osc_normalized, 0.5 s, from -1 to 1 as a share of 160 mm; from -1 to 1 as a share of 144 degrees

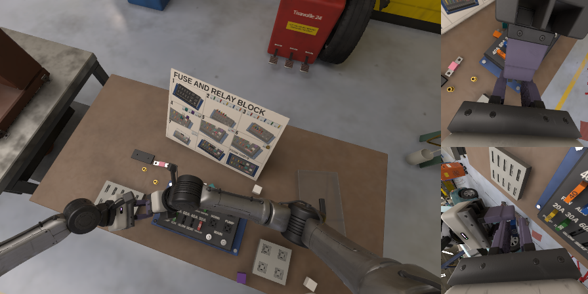R 314 178 995, 0 71 -70, 0 -70 -71, 19. L 314 208 977, 0 -71 -71, -100 0 0, 28. Base. Head -11 69. Camera 215 -11 1660, 36 -7 -93, -20 -98 0

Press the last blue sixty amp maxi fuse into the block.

[0.000, 0.000, 0.000, 0.000, 0.000, 0.000, 1.00, 0.000, 0.001, -0.006, 0.000, 0.000, 0.000, 0.15, 0.000, 0.000, 0.000, 0.000, 0.000]
